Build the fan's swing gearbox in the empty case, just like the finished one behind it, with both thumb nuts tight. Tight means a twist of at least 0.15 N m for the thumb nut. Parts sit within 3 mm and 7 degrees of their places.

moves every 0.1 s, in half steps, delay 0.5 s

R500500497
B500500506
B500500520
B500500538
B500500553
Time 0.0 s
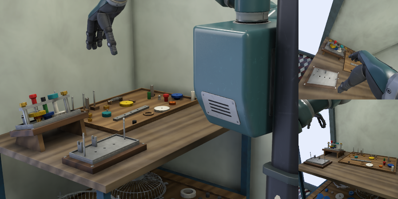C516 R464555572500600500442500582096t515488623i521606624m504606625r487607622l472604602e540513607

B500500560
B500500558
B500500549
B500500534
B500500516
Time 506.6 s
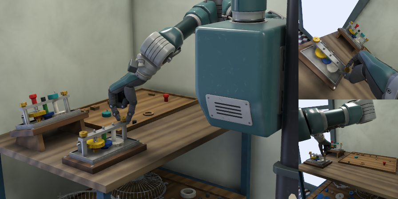C516 R475606583500600500412500547006t516532624i516561625m506544572r490540564l479539558e551535631

Rm500500497r500501497l500501498
hold
Rm500500497r500501498l500501498
R500498500500502500500
R500498500500508500500
R501500499500512500500m500501498r500501499l500501499
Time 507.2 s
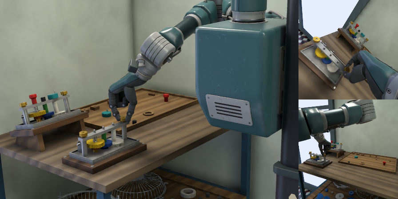C516 R475606583500600500412499547005t516533624i517561625m506544567r490540559l479540553e551535631

R501500499500514500500
R501498499500514500500
R503500500501514499500r499502499
R503500500501514499500
R501498501500514500500
R501498501500514500500
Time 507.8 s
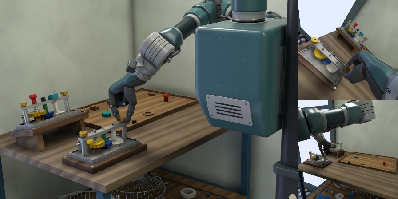C516 R475606583499600500414500551005t516533624i517561625m506544564r490541557l478541551e550536631

R501500501500514500500
R501500501501514499500
R503498500501514499500t506529488
R503498500500514500500
R503498500500514500500
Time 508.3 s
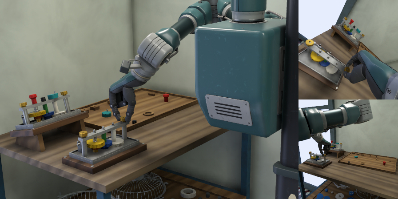C516 R475606583500600500421500561005t514533624i518561625m506545562r490543556l478542550e547536630

R504498501503514500500t508529488
R503498503501516499500
R501498501500514500500
R501498501500510500500
hold
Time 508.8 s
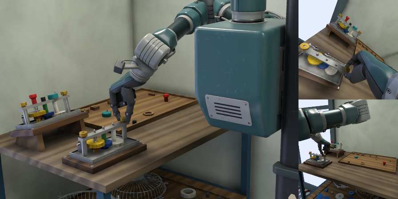C516 R475606583500600500429500570005t513533624i518561625m506545562r490543556l478542550e543536628

R503500500501506499500t508530487
hold
R503498500500506500500
R503498500500506500500
R503500500500506500500
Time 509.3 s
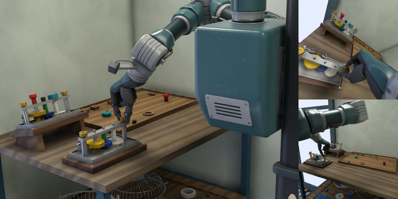C516 R475606583499600500437500578005t514532624i518561625m506545562r490543556l478542550e540536627

R503498500500506500500
R503498500501506499500
R503498500501506499500
hold
R503498500500508500500
